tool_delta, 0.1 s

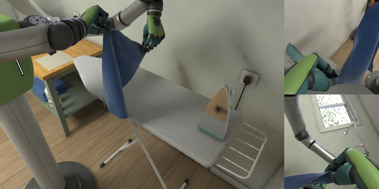R -118 273 696, 66 54 52, -19 -56 81, 0, tips 14 43 124, 24 49 125, 6 48 125, -10 43 56, -22 42 51. L 9 394 788, -37 93 1, -37 -16 91, 0, tips 12 -39 125, 22 -50 125, 6 -48 126, -10 -43 56, -22 -42 51. Camera 1590, 0 63 77, 100 0 0

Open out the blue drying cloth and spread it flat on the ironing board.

R511521513500492505500t505531484i495483492m499486492r500500500l500500500 L486542478503486491500t507465483i497515493m499516490r500500500l500500500
